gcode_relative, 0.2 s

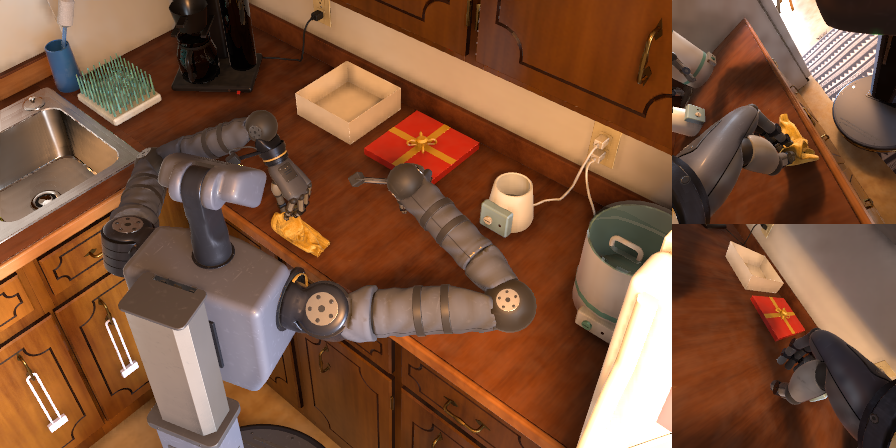R 459 -257 172, 15 3 -99, 96 24 15, 25, tips 15 27 125, 21 67 126, 4 67 125, -13 67 122, -28 69 110. L 405 17 87, 2 13 -99, 36 92 13, 1, tips 15 -35 125, 21 -51 126, 4 -51 125, -13 -47 122, -27 -49 109. Camera -739 -687 1381, 63 32 -71, 40 -91 -5

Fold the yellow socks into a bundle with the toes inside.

T1 G91 G1 X0.0 Y0.0 Z0.0 A0.0 B0.0 C0.0 S25.6
T2 G91 G1 X-4.7 Y-22.4 Z-1.9 A3.4 B-1.5 C4.9 S0.0
T2 M100 (thumb) 0.5 -3.1 -1.2
T2 M100 (index) 0.1 1.8 -0.9
T2 M100 (middle) 0.4 1.1 -0.2
